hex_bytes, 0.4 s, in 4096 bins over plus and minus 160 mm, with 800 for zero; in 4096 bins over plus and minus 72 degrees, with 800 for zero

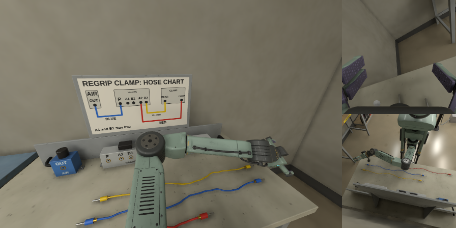R 493 364 414, 80 44 40, 12 54 -84, 120. Base. Camera 499, 0 36 93, 100 0 0

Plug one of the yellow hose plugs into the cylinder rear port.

7AD7EA7FC7D87BA7DF557800800800
